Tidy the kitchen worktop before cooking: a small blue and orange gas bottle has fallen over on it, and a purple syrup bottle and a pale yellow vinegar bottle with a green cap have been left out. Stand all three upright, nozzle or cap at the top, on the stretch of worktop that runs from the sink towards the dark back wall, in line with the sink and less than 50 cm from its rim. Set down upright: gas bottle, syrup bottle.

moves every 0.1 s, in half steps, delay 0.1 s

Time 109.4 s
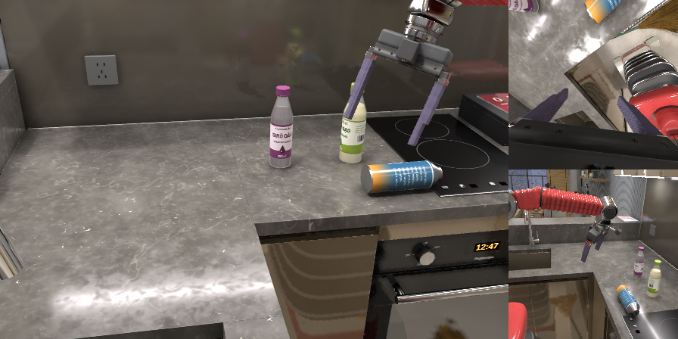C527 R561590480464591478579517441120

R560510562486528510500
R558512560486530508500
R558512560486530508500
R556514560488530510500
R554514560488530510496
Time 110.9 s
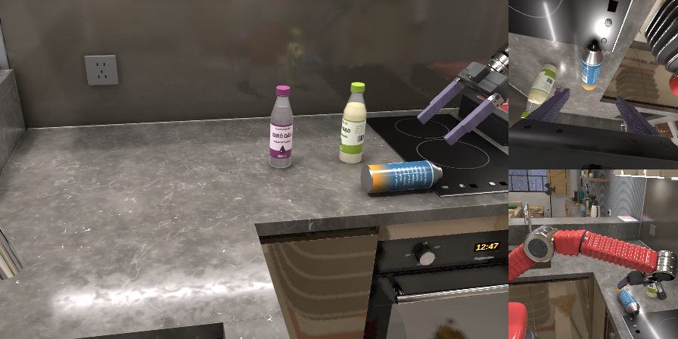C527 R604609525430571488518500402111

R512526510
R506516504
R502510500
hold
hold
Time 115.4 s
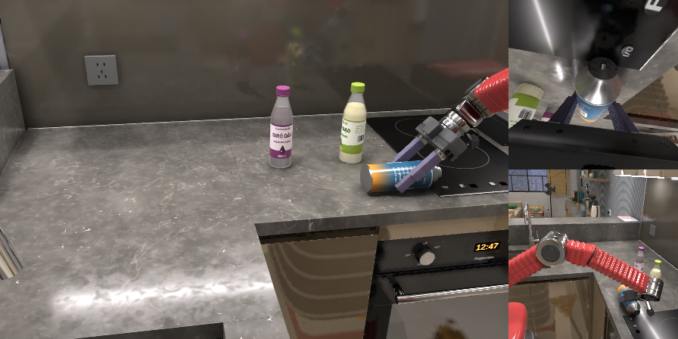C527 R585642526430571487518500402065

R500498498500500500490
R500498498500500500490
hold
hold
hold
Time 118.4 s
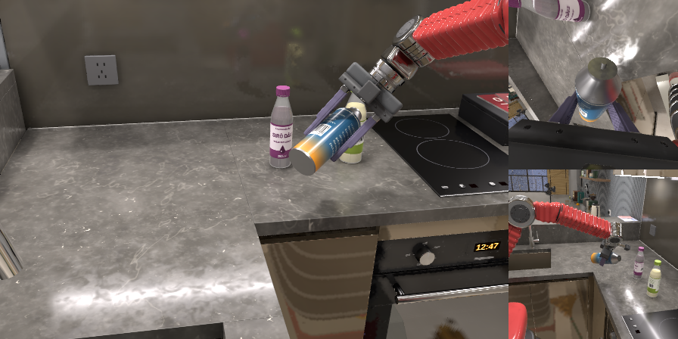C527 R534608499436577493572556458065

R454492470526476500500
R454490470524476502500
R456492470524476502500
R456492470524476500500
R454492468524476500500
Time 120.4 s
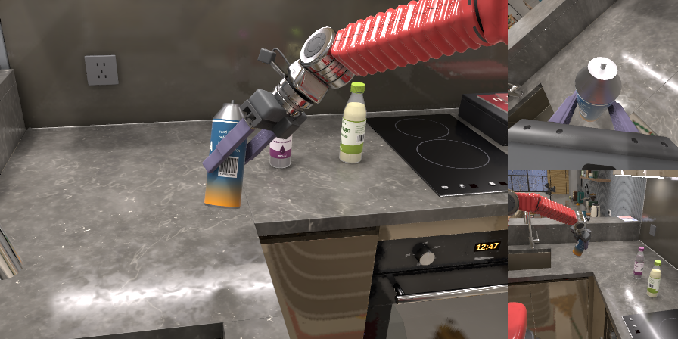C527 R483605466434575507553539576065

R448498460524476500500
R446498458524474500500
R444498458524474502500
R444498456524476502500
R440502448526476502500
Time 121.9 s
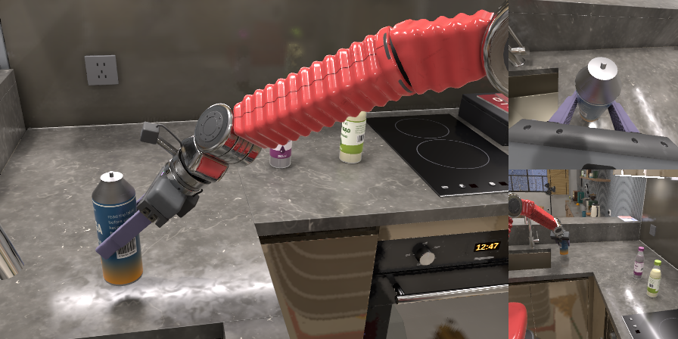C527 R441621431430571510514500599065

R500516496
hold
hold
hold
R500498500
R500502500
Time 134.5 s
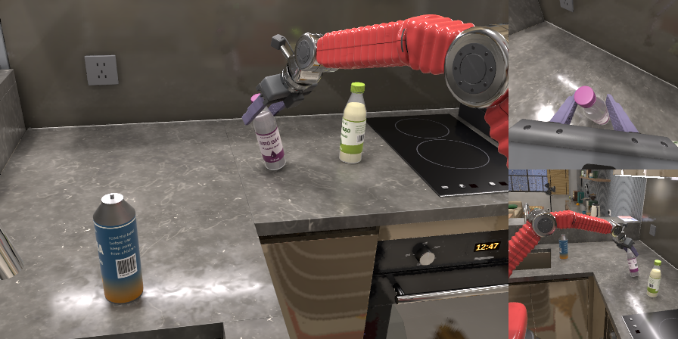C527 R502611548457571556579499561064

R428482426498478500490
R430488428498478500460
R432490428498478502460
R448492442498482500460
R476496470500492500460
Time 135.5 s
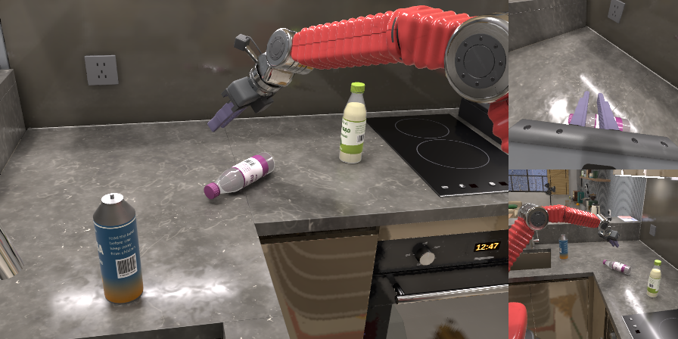C527 R480607526446571545564500577016

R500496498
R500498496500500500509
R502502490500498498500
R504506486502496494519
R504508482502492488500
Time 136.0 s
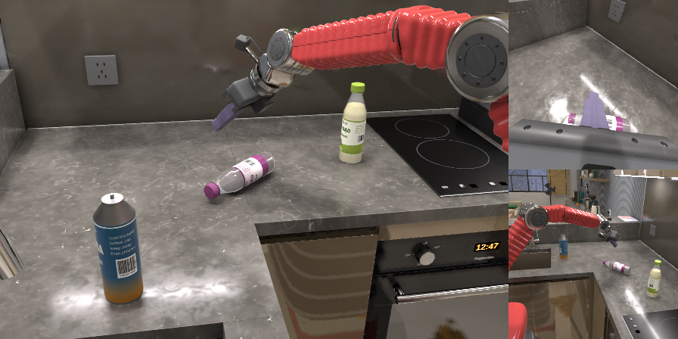C527 R480607525446571545563499578000

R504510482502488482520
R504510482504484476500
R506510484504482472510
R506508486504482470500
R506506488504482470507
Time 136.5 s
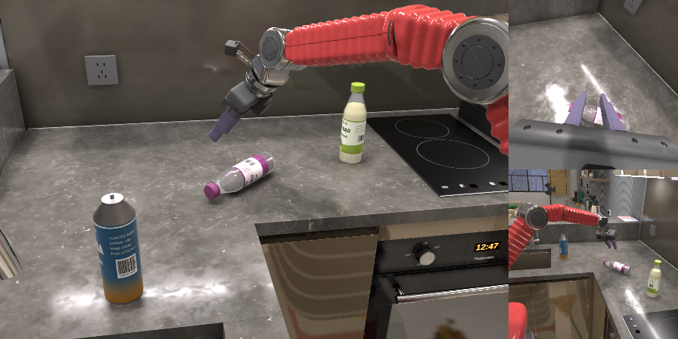C527 R481610520454579541552487584036

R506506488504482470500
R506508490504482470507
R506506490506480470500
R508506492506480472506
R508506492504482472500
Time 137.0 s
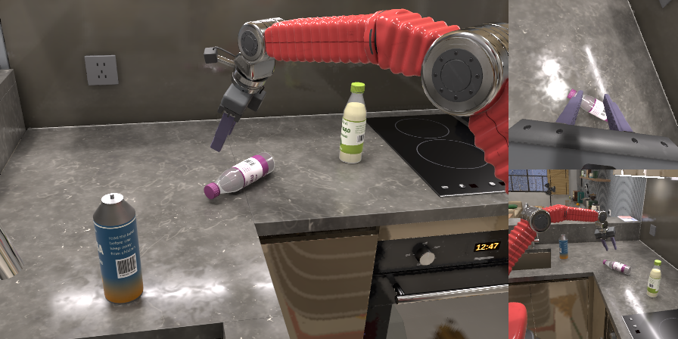C527 R483613518470587538531471591050

R506508492504482470506
R504506494504480470500
R506504494504480470506
R506506494504482470500
R506506496506482470505
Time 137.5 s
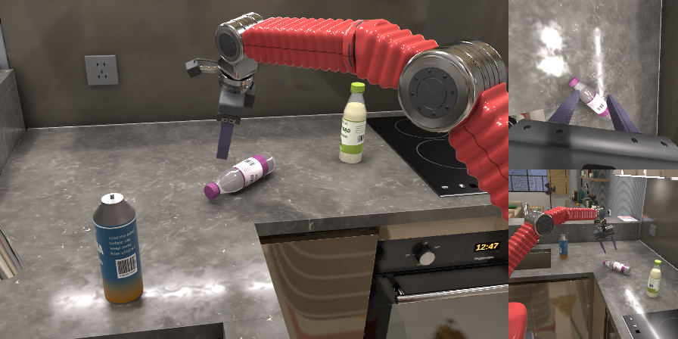C527 R485615516487592538505463593068

R506506498506482470500
R504504496504482470506
R506504496504482470500
R506504498506480472500
R504504498506480472500
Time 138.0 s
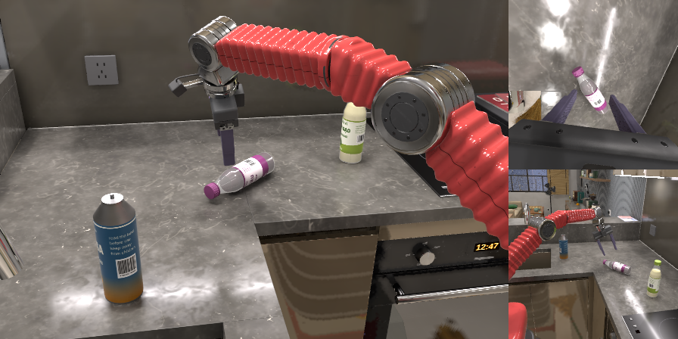C527 R486617515506591541479461590079

R504504498504482470500
R504506498504482470500
R504506500506480470500
R506506502506480470500
R504508502506482470500
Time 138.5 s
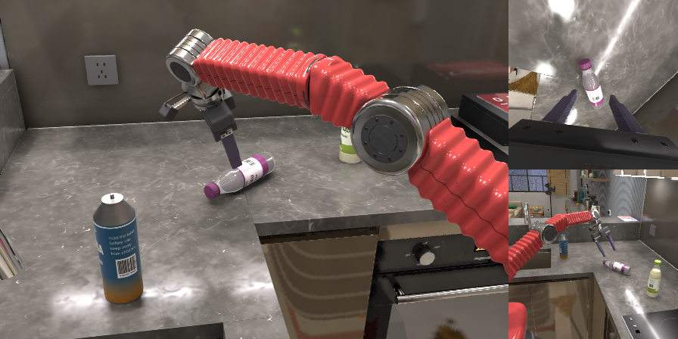C527 R487619515521586547453466582079

R502506500506482470500
R500508500504482472500
R500508502504482472500
R500512502504484474500
R498510502504486480500
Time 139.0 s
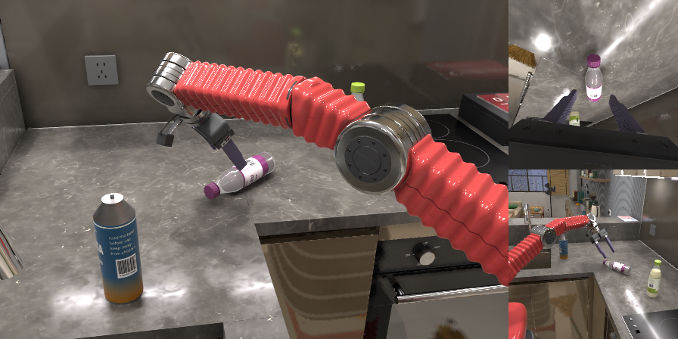C527 R488621516534576555432479571079

R498512502504490486500
R498512504502494490500
R498510504
R498502502
hold
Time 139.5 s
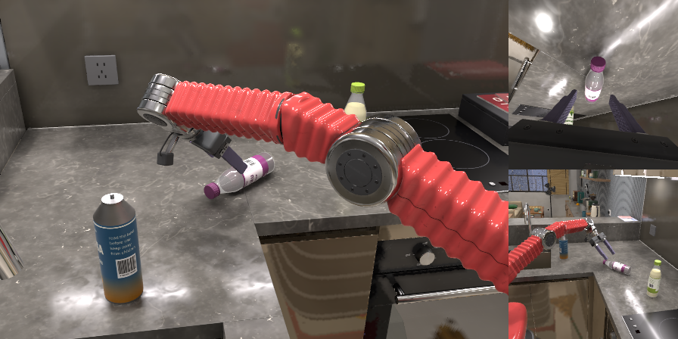C527 R487625517538570560425486564079

hold
hold
R502500502
R506504506
R510510510
R512514512500498500500
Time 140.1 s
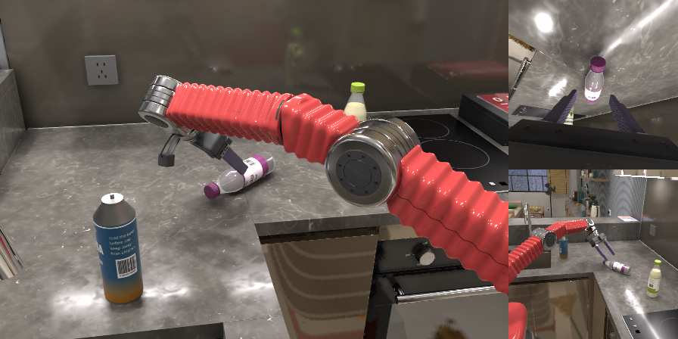C527 R488626518538570560425486565079

R516522518
R518526526
R522532530
R522534530
R520532528
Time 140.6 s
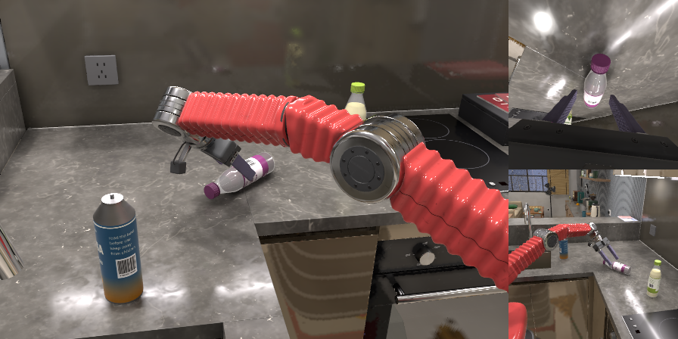C527 R493633524538570560424486564079

R518528526
R516522522
R512518518
R510514514
R508512512
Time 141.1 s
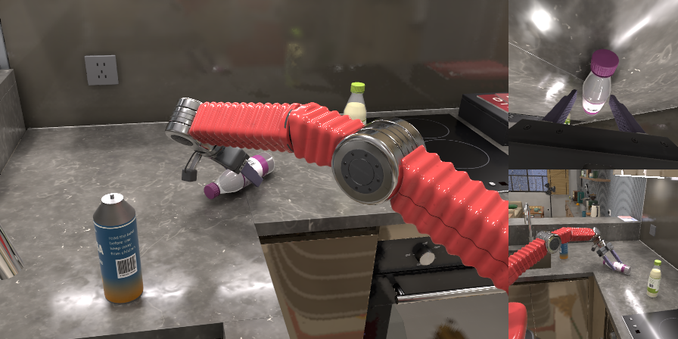C527 R497640530538570560424486564079

R506508508
R502504506
hold
R500498500
hold
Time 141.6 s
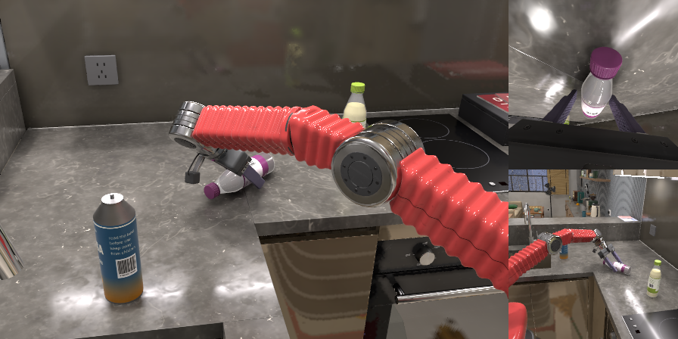C527 R498643532538570560424486564079

R500498498502500500460
R500498498502500500460
R500496500500500500460
hold
R500498500500500500460
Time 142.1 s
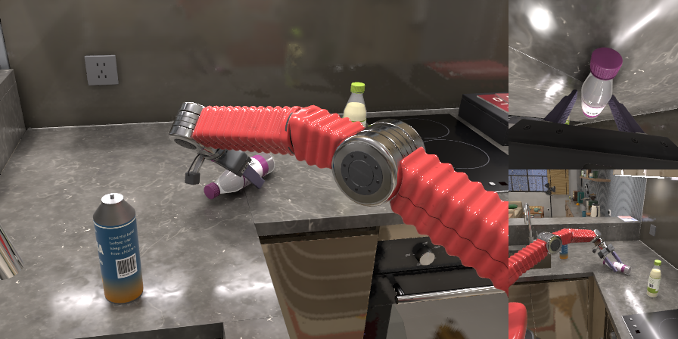C527 R498642532538570560424486564072

R500498498500500500460
R500498498500500500460
R500498498500500500490
R500498498500500500490
R500498498500500498490
hold
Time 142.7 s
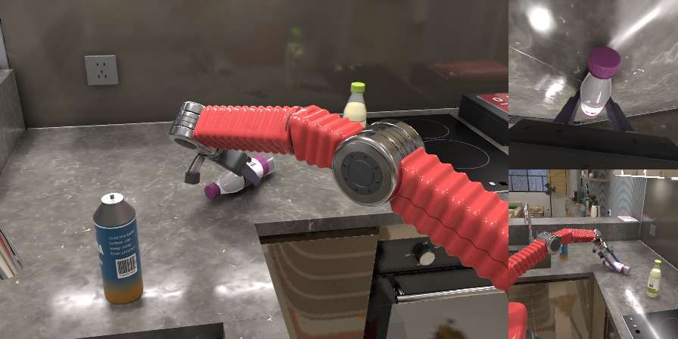C527 R498642532538570560424486564055

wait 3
R500496498
R500492498
R502486498
R502478496
R500472496
R500474496
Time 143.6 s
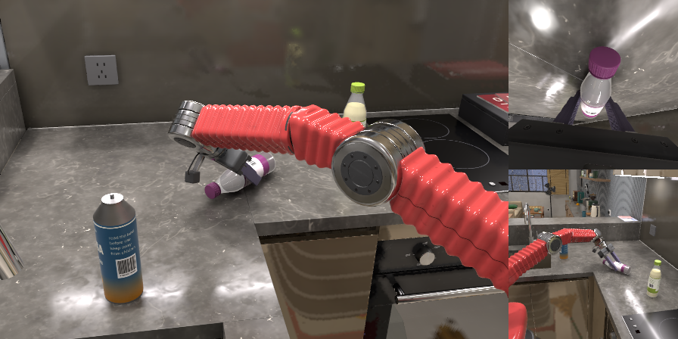C527 R498641531539570560424487564055

R500476498
R500482498
hold
R500494498
hold
hold
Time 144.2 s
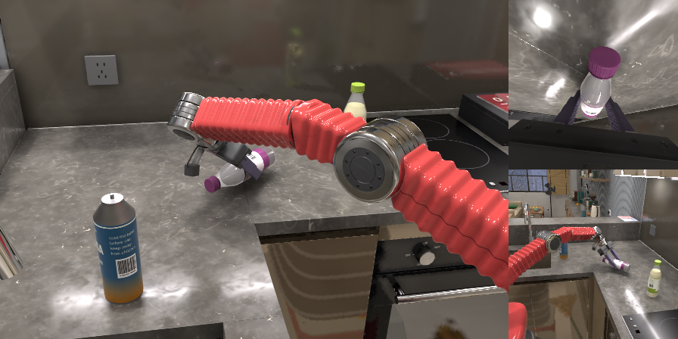C527 R498637531538570560424487564055

R500492496
R498488492
R496484486500500502500
R494482482500500504500
R490480476498502506500
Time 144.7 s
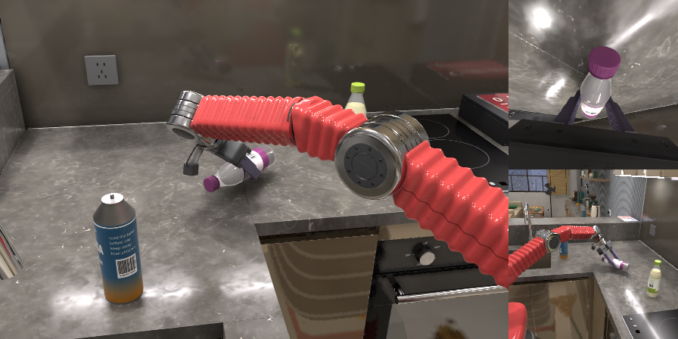C527 R497636529538570560424486564055

R486480470496504508500
R480476464494508514500
R474474458492510518500
R470476456490510522500
R470476456490510524500
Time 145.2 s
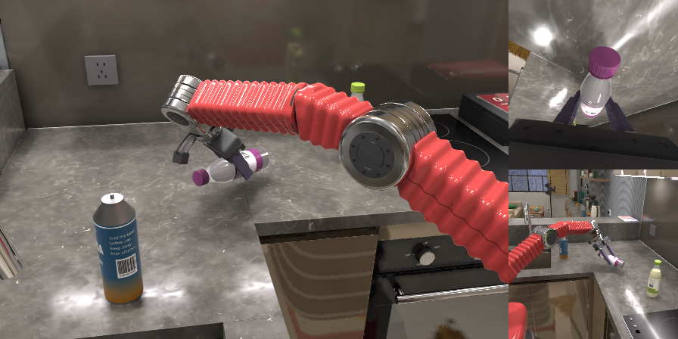C527 R492632520532578554430481569055

R472478458488512524500
R474480460488512524500
R474482462488512524500
R474482464490512524500
R472484466490512524500
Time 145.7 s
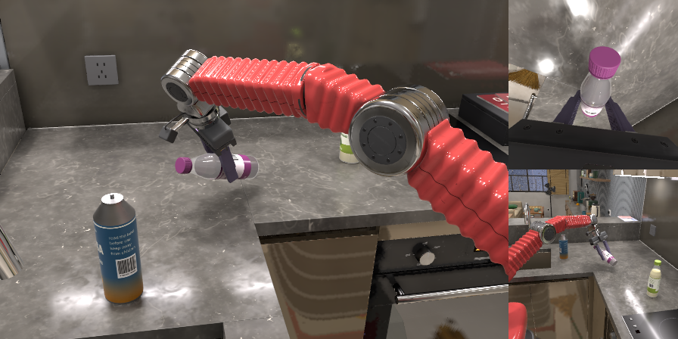C527 R484627509517589542445474579055

R472486468490510526500
R472484468488510526500
R472486468488512524500
R470486468488512524500
R468486468490512524500
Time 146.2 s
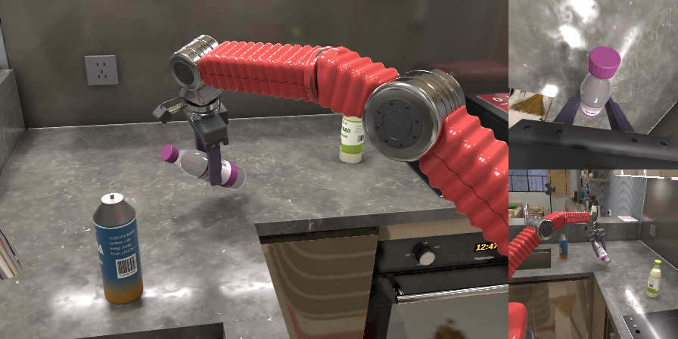C527 R477625501502595532459472587055

R468484470490512526500
R470486470488510524500
R472484472488510524500
R470486472490512524500
R470486472490512526500
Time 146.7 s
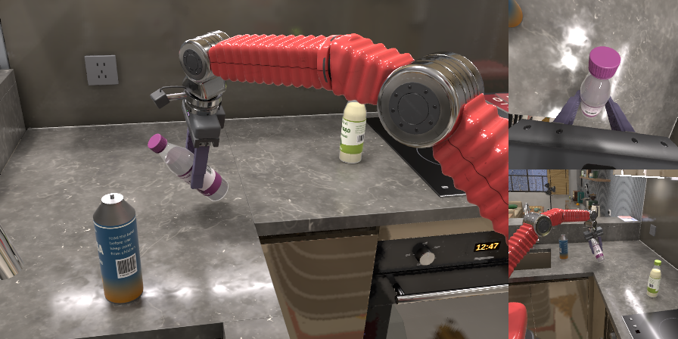C527 R469623494483596523474473593055

R470486470490512526500
R470486472488512524500
R468486470488512524500
R468488472488510526500
R468486470490510526500
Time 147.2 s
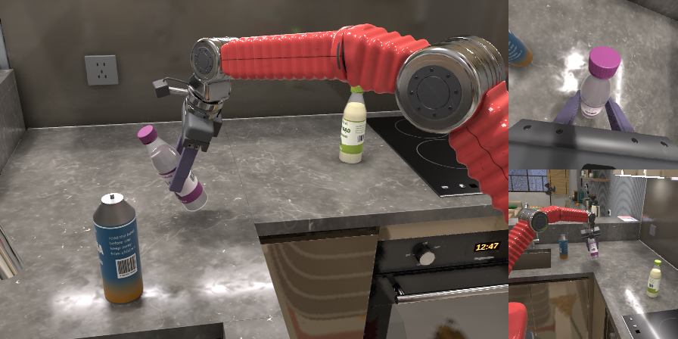C527 R460621486464592516491479597055

R468488472490512524500
R466490470490512524500
R466490472488510524500
R466490472488510526500
R464492472490512526500
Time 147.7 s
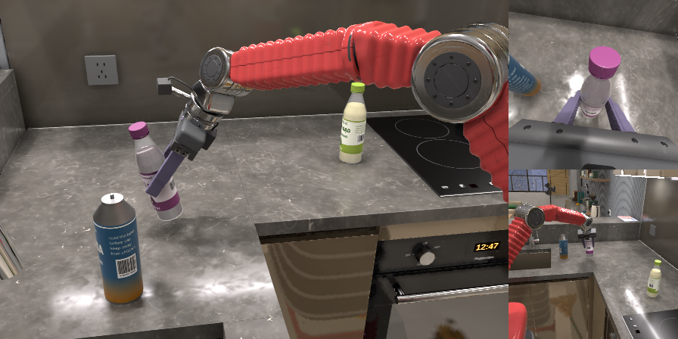C527 R451619479445583512505489599055

R462494472490512524500
R462496472490510520500
R462500470492508518500
R466504472496504512500
R472508476498502506500
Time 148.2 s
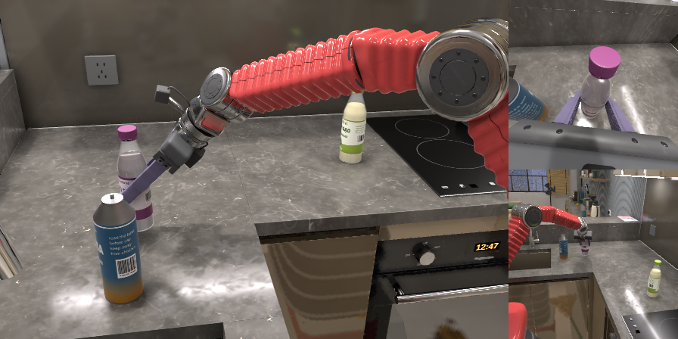C527 R440620471431572511515499599055

R480510482
R486508486
R494506494
R498502498
hold
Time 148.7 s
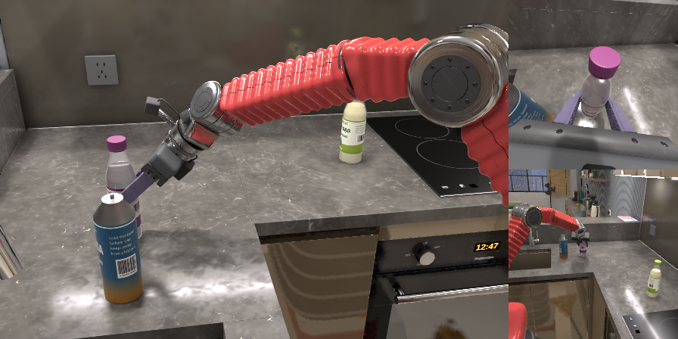C527 R436624468430571511516500599055

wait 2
R500496498
R500500498
R502504498
R502506498
R500508498
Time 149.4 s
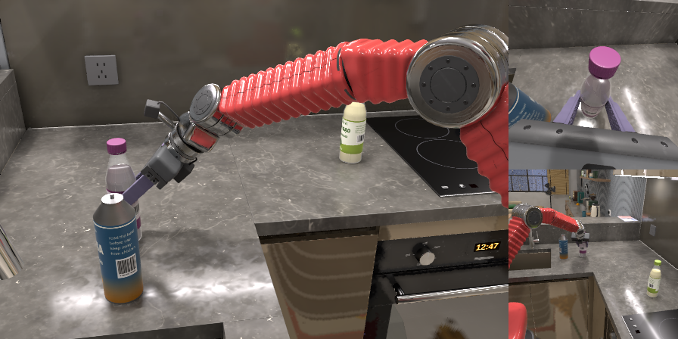C527 R436625468430571511516500599055

R500508498
R502506498
R502502498
hold
R500502500
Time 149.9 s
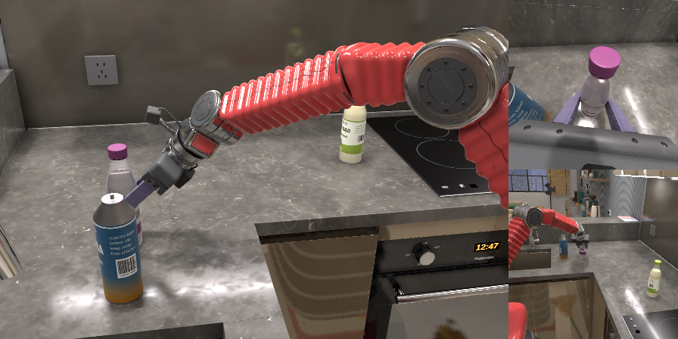C527 R436627468430570511516500599055

hold
hold
R500504498500500500534
hold
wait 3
R500498500
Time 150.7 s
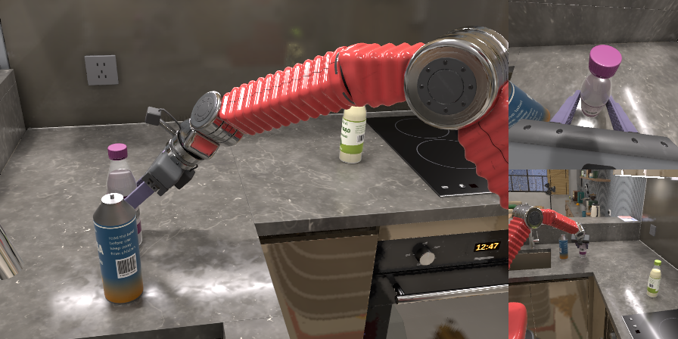C527 R436628468430571511516500599066

hold
hold
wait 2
R502496498
R506492498
R514482498
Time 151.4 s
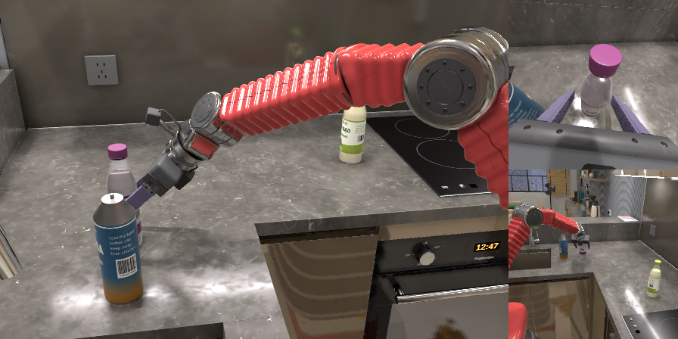C527 R436628468430571511516500599089

R522474496
R530464494
R540458492
R548448490
R554442490
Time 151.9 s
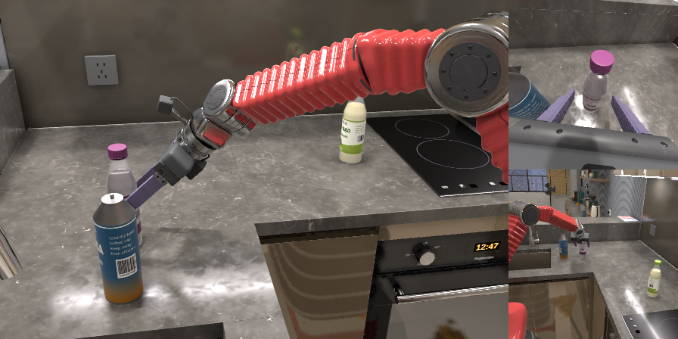C527 R443621467430570511516500599089

R552444490
R546452492
R536464494
R524474496
R512486498
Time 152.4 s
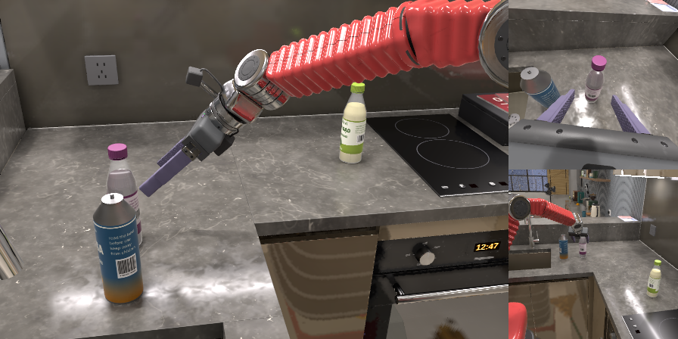C527 R455608464430570511516500599089

hold
hold
hold
R510496502
R522492506
R538490512500502500500
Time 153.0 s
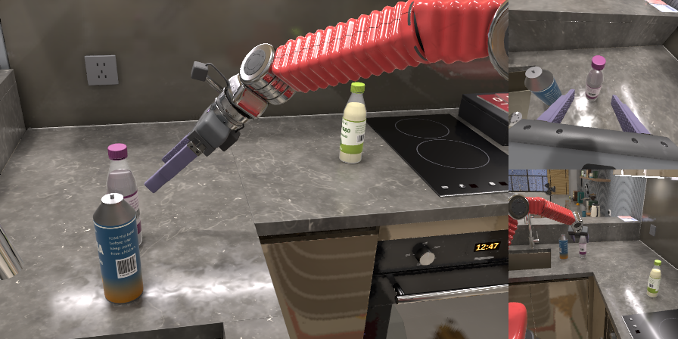C527 R457607464430571511516500599089

R552490516500504500500
R570486526500508500500
R582484536500512498500
R588484542500516498500
R588486542500516500500
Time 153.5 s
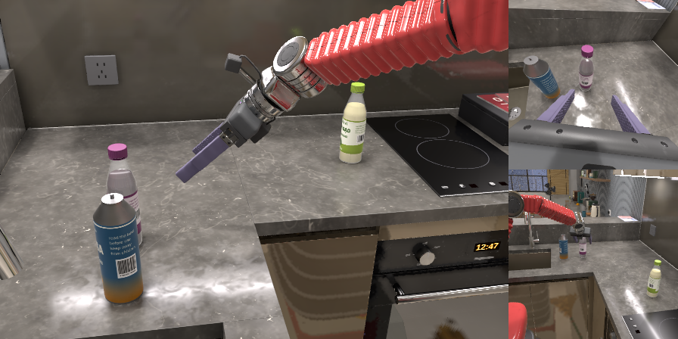C527 R473604470431570515521500598089

R588488546500518500500
R588490548500520498500
R588492550500522498500
R588492550500522498500
R588494552500522500500
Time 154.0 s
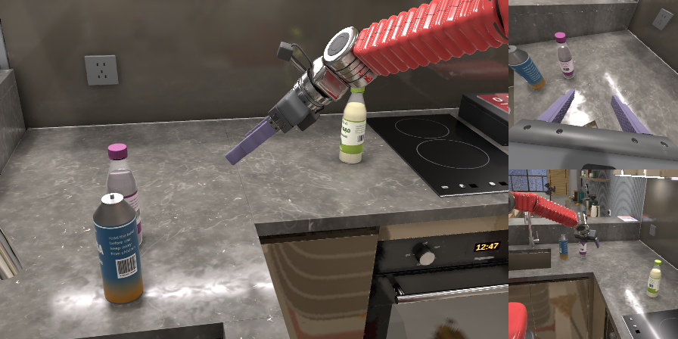C527 R496601483434570527538500593089

R588494554500522500500
R588494556500524498500
R590492556500526498500
R588494556500526498500
R586498556500524498500
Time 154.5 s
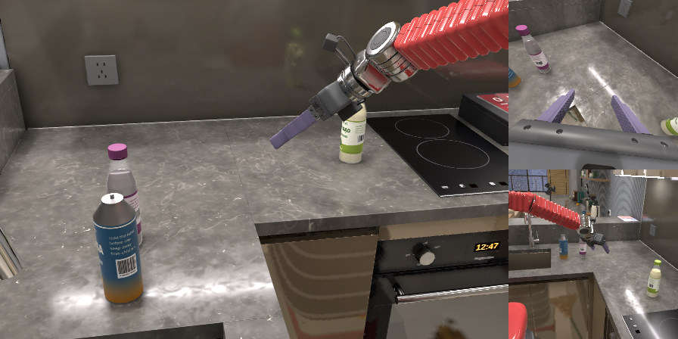C527 R520600497441571540556500583089

R584498558500524500500
R584498560502526500500
R584498562502526498500
R582496562500526498500
R578498566500526500500
